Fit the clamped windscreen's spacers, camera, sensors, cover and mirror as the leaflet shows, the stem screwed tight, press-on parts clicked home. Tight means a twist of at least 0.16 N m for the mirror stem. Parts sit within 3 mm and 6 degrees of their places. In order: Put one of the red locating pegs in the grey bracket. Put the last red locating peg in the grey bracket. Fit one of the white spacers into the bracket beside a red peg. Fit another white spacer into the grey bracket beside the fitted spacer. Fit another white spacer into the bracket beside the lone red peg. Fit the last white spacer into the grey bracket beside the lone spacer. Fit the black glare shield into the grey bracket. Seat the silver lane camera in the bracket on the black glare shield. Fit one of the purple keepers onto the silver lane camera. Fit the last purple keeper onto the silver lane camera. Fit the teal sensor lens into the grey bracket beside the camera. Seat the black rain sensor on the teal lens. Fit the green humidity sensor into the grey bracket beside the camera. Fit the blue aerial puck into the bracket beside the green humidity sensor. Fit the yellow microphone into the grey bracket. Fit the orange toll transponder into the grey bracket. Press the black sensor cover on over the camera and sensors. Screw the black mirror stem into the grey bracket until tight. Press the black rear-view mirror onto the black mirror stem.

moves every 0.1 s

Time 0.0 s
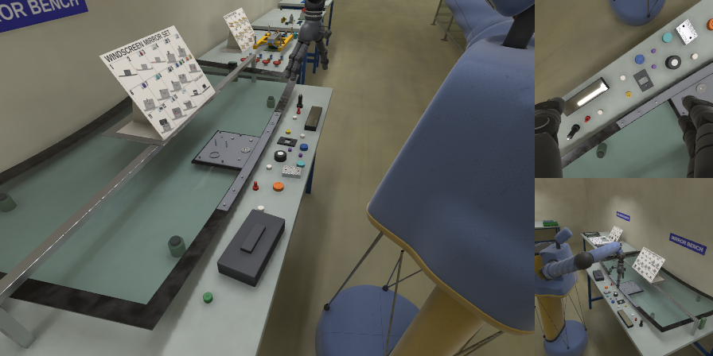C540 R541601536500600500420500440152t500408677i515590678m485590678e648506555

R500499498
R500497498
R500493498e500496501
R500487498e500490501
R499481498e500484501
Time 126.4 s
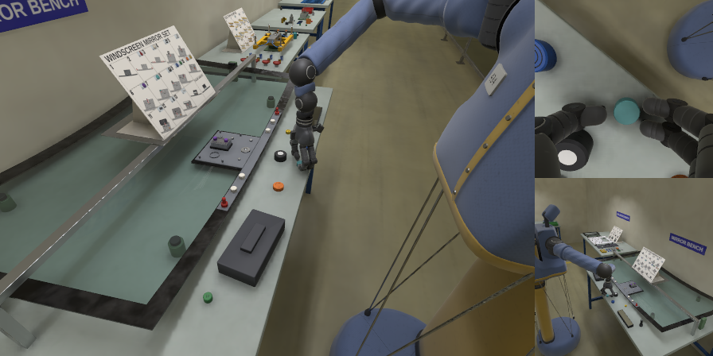C540 R534676484500600500533500406041t500468659i515531660m485531660e603542552

R501501499
hold
hold
Rt500502500i500498500m500498500
Rt500505500i500495500m500495500
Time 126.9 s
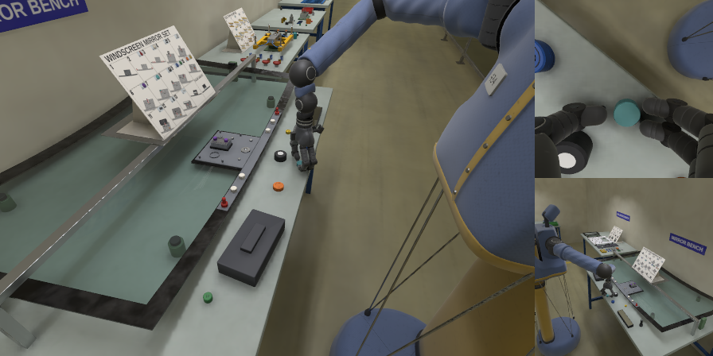C540 R534676484500600500533500406039t500469659i515531660m485530660e603542552

hold
Rt500504500i500495500m500495500
Ri500495500m500495500
Rt500502500i500495500m500495500
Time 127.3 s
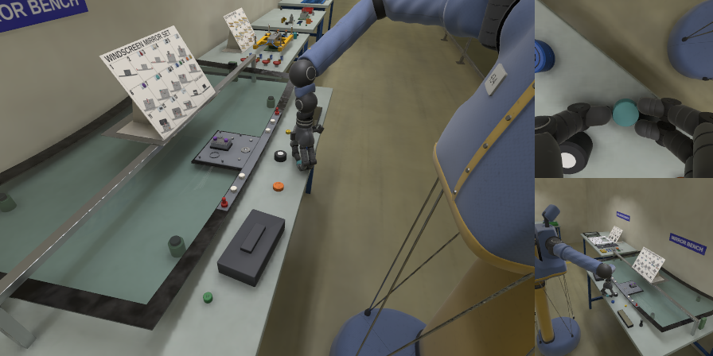C540 R534676484500600500533500406028t500473659i515524660m485524660e603542552

Rt500503500i500495500m500495500
Rt500503500i500495500m500495500
Rt500500499i500499500m500499500
Rt500501498i500499499m500499499
Rt500503497i500498498m500498498
Rt500504498i500497498m500497498
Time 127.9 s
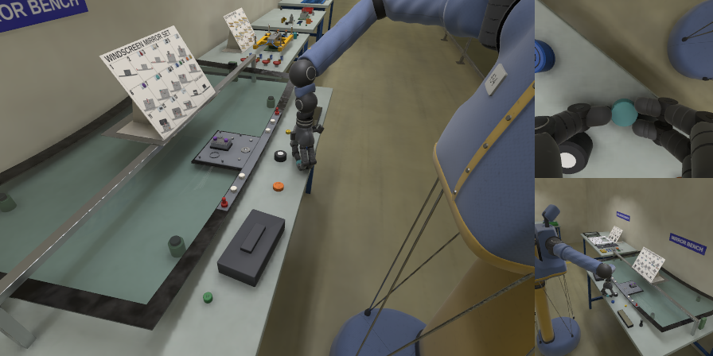C540 R534676484500600500533500406025t500474658i515522660m485521660e603542552

Rt500505499i500496499m500496499
Rm500496499
hold
Ri500495498
hold
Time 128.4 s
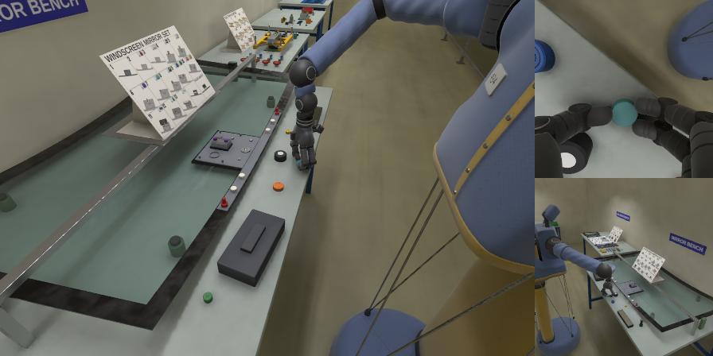C540 R534676484500600500533500406024t500475658i515521660m485521660e603542552

hold
R498492499500498500500
R494482499500496500500
R481476499500491500500
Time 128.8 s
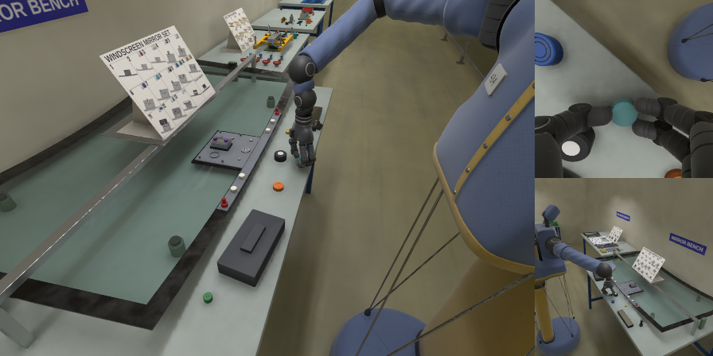C540 R532672484500600500537500407024t500475658i515521660m485521660e603541552

R465477500501487500500e476489495
R452481501501484499500e465490492
R446486501500482499500e461493489
R444490502500482500500e462495488
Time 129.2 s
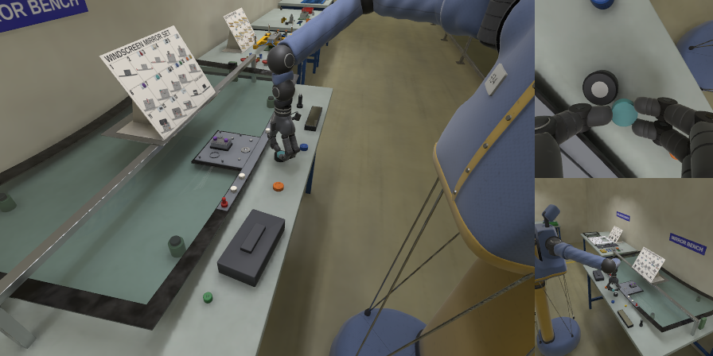C540 R512666485501600499558499419024t500475658i515521660m485521660e590537549

R446492502501482501500e461494486
R446492502501482501500
R445493501501482501500
R444493501501483501500
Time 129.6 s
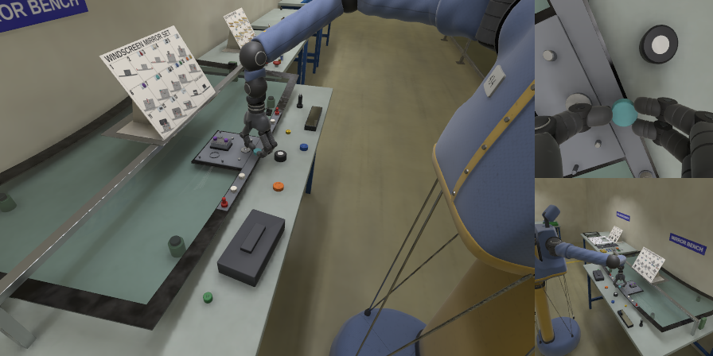C540 R488663486501600500577500437024t500475658i515521660m485521660e573535542

R445494502501483501500e460495479
R445494502500482501500
R445495502500482501500
R447498502501483501500
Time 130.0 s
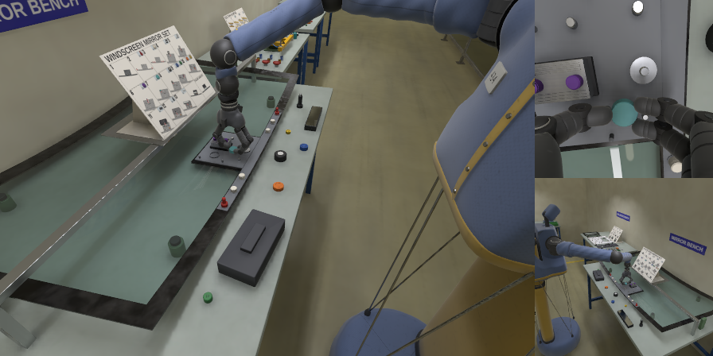C540 R465662488501600500591499459024t500475658i515521660m485521660e556533533

R449498501501484501500
R459501501501486501500
R473505501501490501500
R487505500e489504490
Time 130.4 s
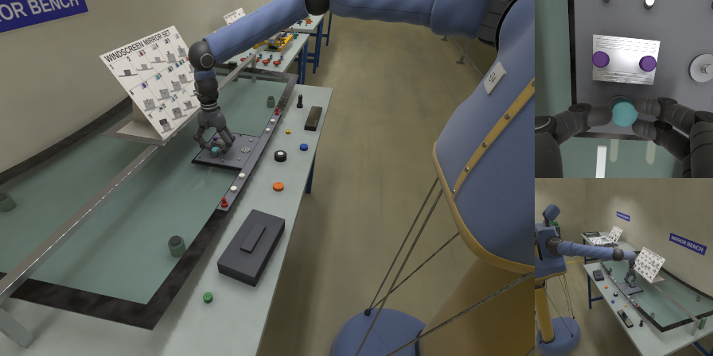C540 R449664488501600500597499476024t500475658i515521660m485521660e543534523

Rm500495498e495502496
hold
R502498499500500501500
hold
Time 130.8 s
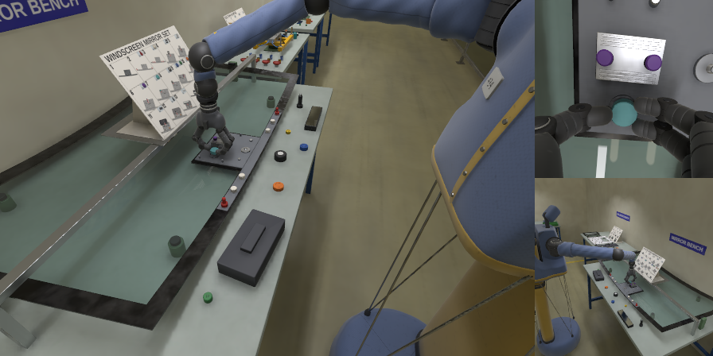C540 R449664488500600500597500476024t500475658i515521660m485521660e542534523

hold
R500499498500499500500
R499500498
R500502498
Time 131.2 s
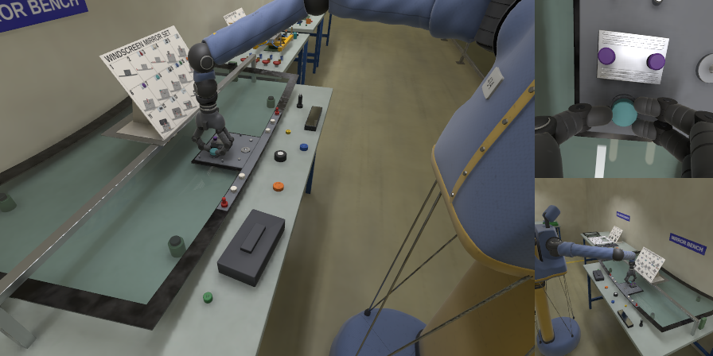C540 R448665488500600500597500477024t500475658i515521660m485521660e542534523

R500503498
R501504499
R501504499
R501504499
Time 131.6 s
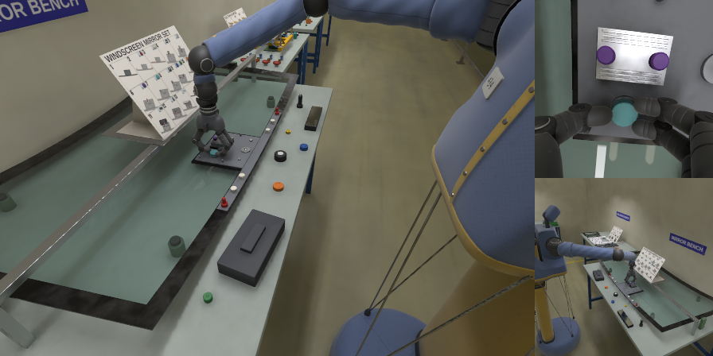C540 R448667488500600500597500477023t500475658i515521660m485521660e542535522

R501497499
hold
hold
hold
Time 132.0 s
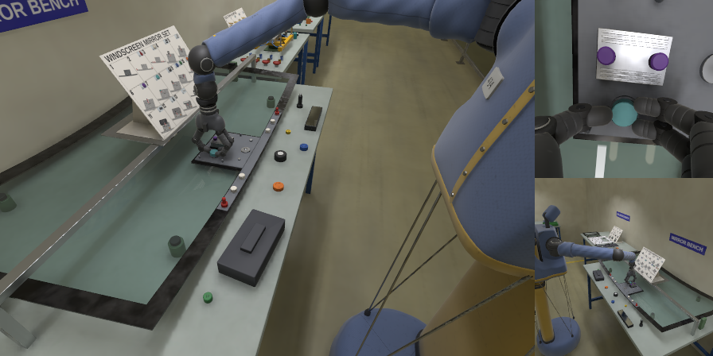C540 R448666488500600500597500476024t500475658i515521660m485521660e542535522

hold
hold
R501496499
R501494499
R502495498
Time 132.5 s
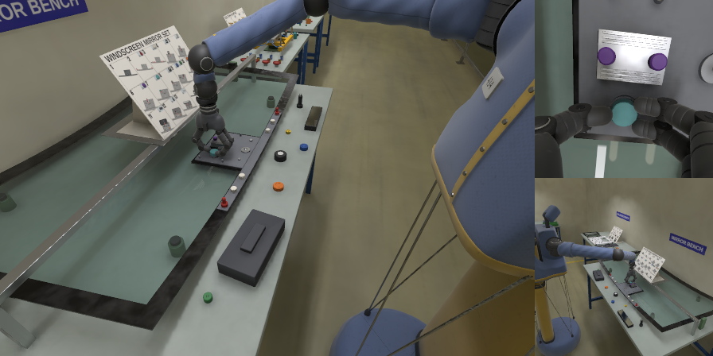C540 R448665488500600500597500476024t500475658i515521660m485521660e542534522

R502497498500500499500
hold
hold
hold
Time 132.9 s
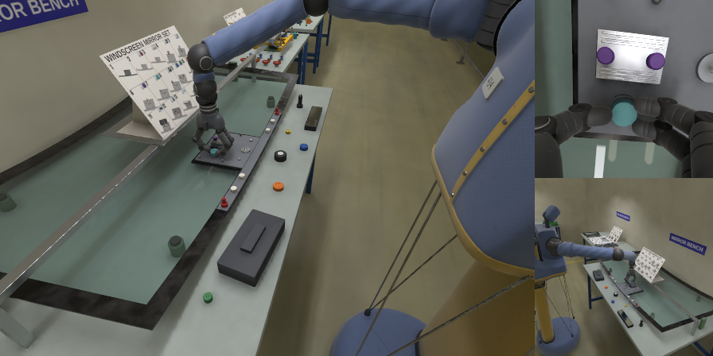C540 R449665488501600500597499476024t500475658i515521660m485521660e542534522

R501500498
R502502498
R502504498500500501500
R501504498
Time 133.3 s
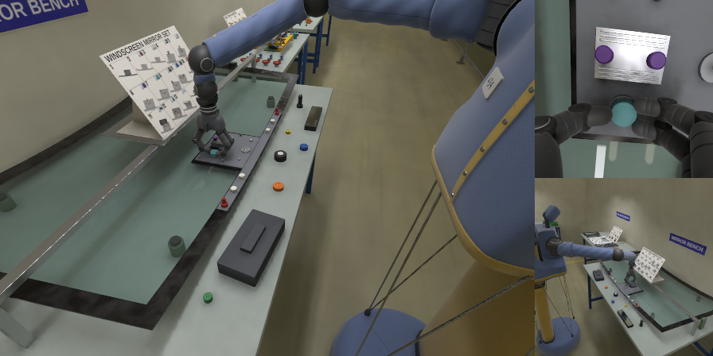C540 R449666488500600500597500476024t500475659i515521660m485521660e542535522

R501498499500500500500
hold
hold
R502498498
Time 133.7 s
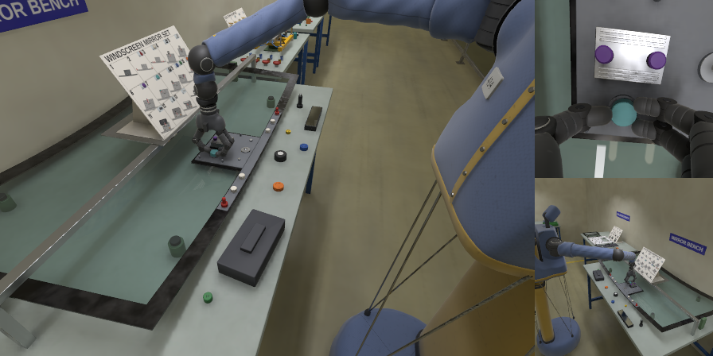C540 R449666488501600500597499476024t500474659i515521660m485521660e542535522

hold
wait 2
R501499498
R501500498
hold
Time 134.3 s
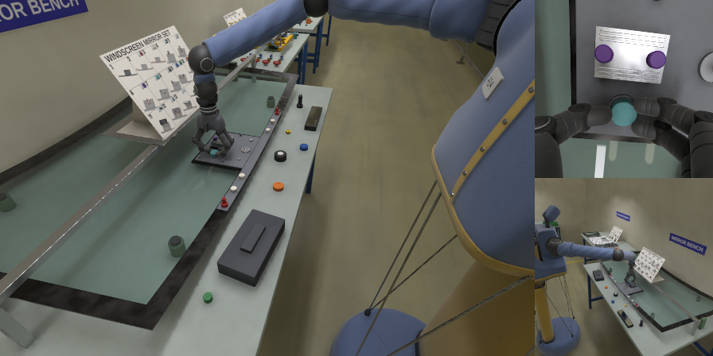C540 R449666488501600500597499476023t500474659i515520660m485521660e542535522

R502500499
hold
hold
R501500498
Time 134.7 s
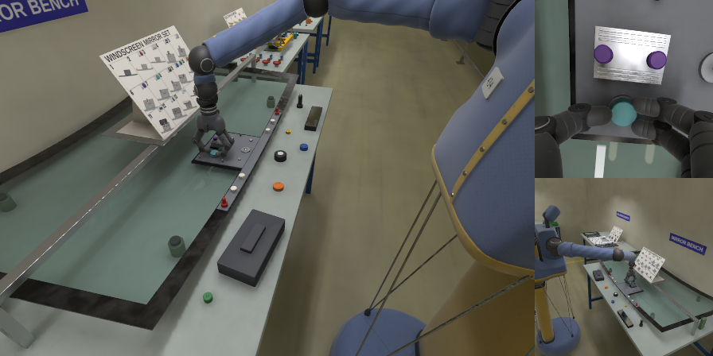C540 R449667488501600500597499476023t500474659i515520660m485520660e542535522

hold
Rt500504499i500497498m500495497
hold
hold
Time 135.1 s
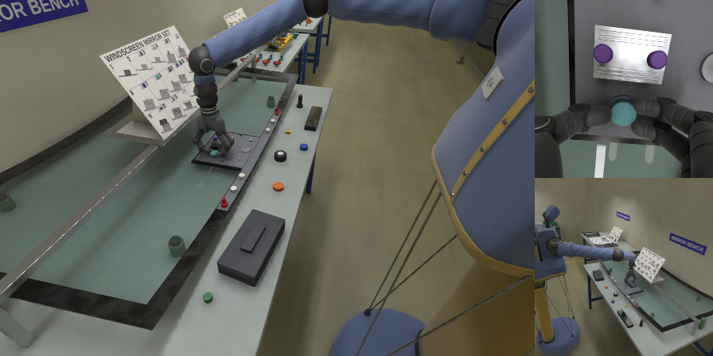C540 R449667488501600500597499476024t500474659i515520660m485520660e542536522

R501499499
R501500499
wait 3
R501499499
R501498499
hold
R501497500
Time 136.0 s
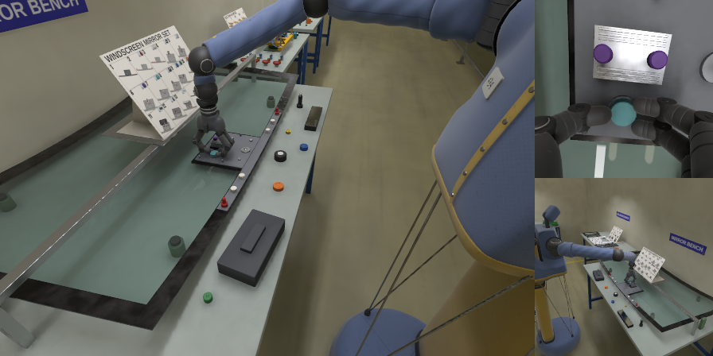C540 R449667488501600500597499477024t500474659i515520659m485520659e542536522

R502496499
R502497498
R502499498
R501501498
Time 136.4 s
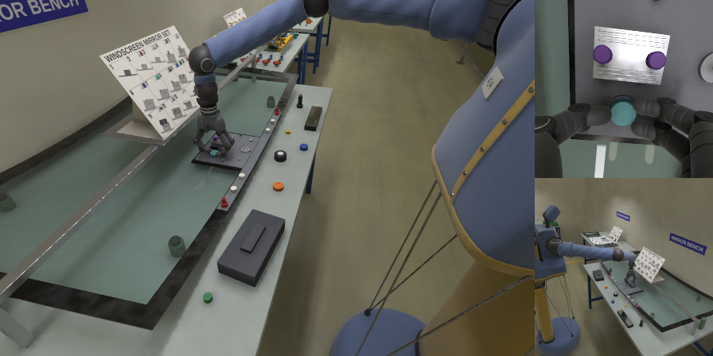C540 R449667488500600500597500476024t500474659i515520659m485520659e542535522

R501501499
hold
R501501499
hold
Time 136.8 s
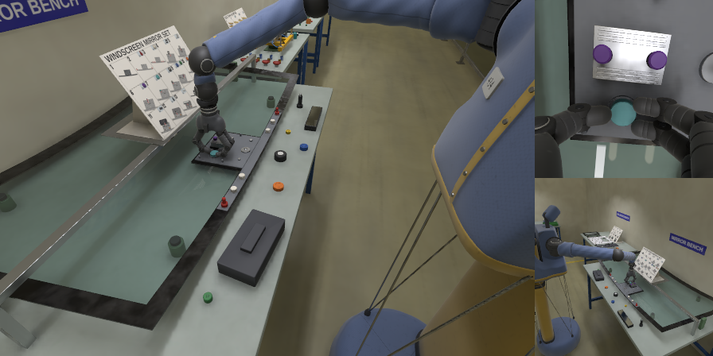C540 R449667488501600500597499476024t500474659i515520659m485520659e542536522

R501501499
R501500498
R501499497t500505498i500498500m500496499
hold
R500497498
hold
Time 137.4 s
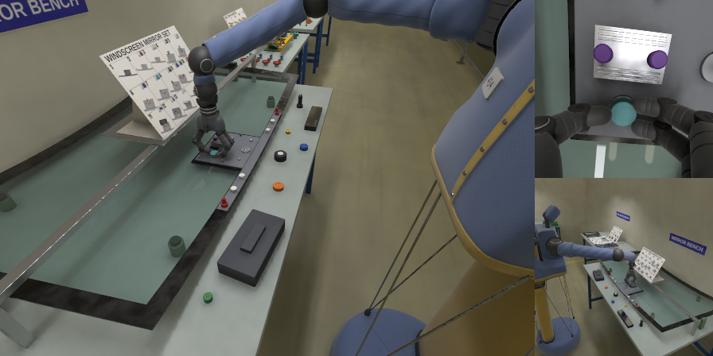C540 R449667488501600500597499476024t500474659i515521660m485520660e542536522

R501499498
R501500498
R501500499
R501501499
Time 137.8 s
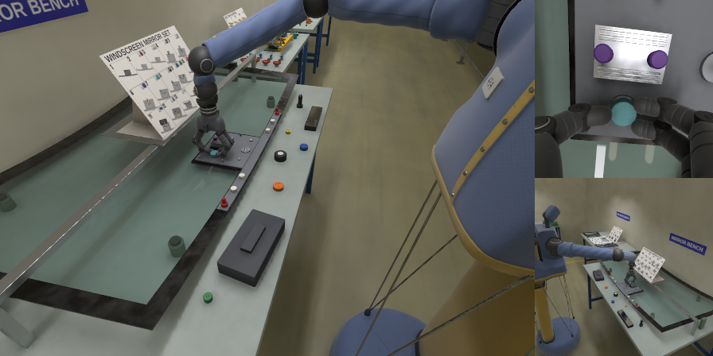C540 R449667488501600500597499476024t500474659i515521660m485520660e542536522

R500500498
R500499499
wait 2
R501499499
R501500499
R501501499
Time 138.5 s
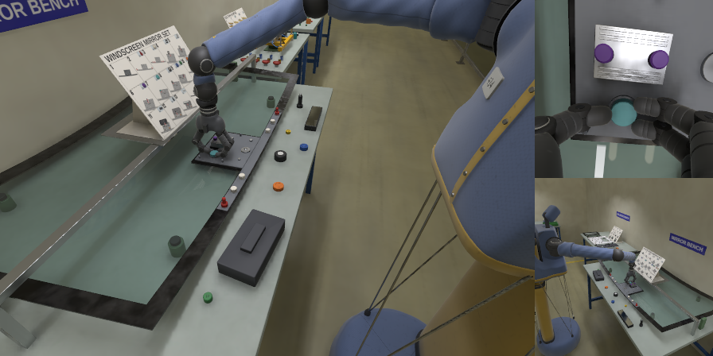C540 R449667488501600500597499477024t500474659i515521660m485521660e542536522

hold
R501500500
R501499500
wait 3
R501500499
R502500500
R503499500
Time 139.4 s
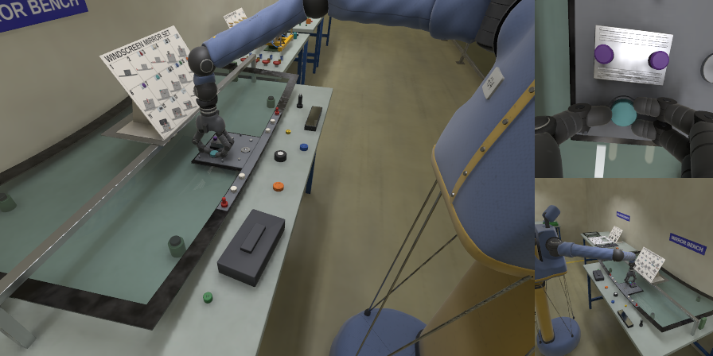C540 R449667488501600500597499477024t500474659i515521660m485521660e542536522

R501498500
R500499499
hold
R501500499
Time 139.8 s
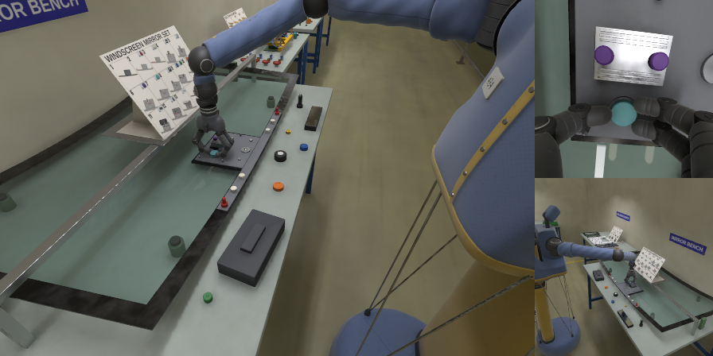C540 R449667488501600500597499476024t500474659i515521660m485521660e542536522

R501501499
R502500499
R503499498
R502499498
hold
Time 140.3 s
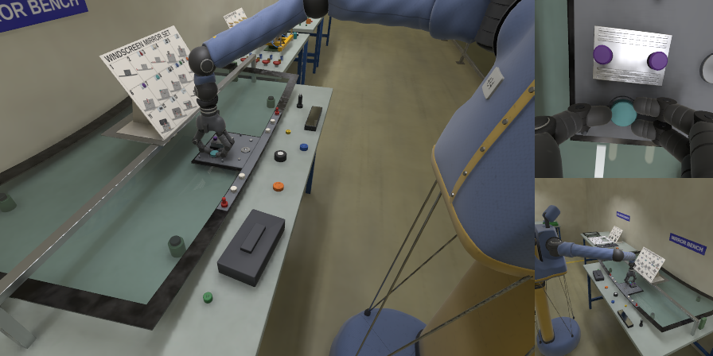C540 R449667488501600500597499476024t500474659i515520660m485520660e542536522

R501500499
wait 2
R502499498
R503498497
hold
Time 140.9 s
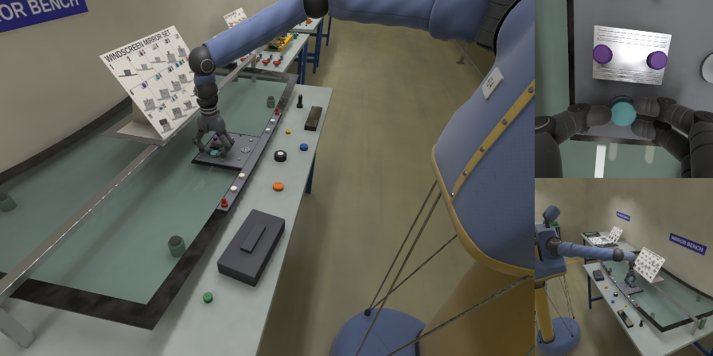C540 R449667488501600500597499476024t500474659i515520660m485520660e542536522

R503498497
R502497497
R501498498
R501500499
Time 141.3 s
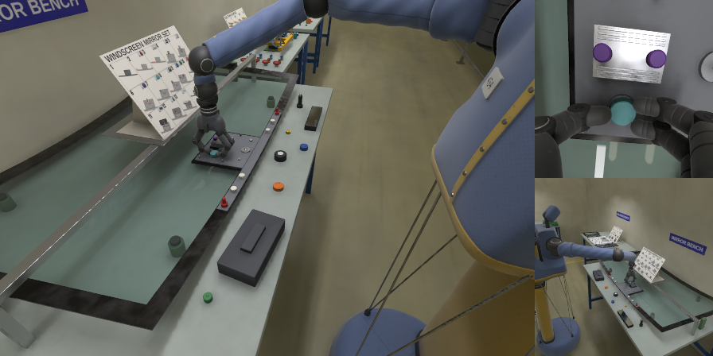C540 R449667487501600500597499476024t500474659i515520660m485520660e542536522

R501501499t500506497m500497498
hold
hold
R501499497
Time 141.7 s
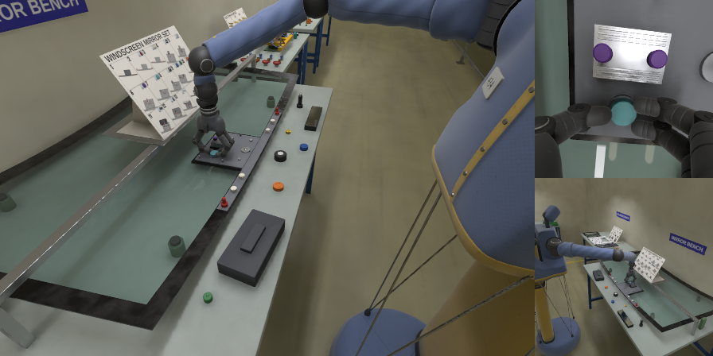C540 R449667487501600500597499476024t500474658i515521660m485520659e542536522

hold
R501499498
hold
R501500499
hold
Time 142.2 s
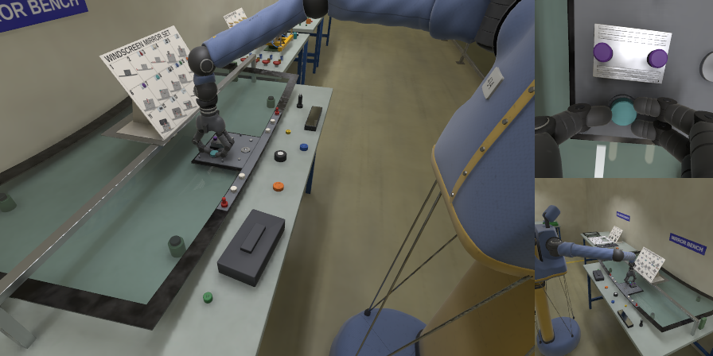C540 R449667487501600500597499476024t500474658i515521660m485520659e542536522

R500500498
R500499497
hold
R499497498
